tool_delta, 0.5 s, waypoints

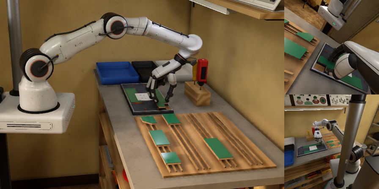R 112 673 1825, -2 100 -1, -99 -2 -11, 33, tips 20 40 176, 34 92 178, 9 97 178, -14 61 79, -31 60 72. Base. Camera 726, 1 34 94, 100 -3 0

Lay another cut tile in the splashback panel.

R500497503500500499486t503517495i498491498m499492497r500500500l501499501 B500500500
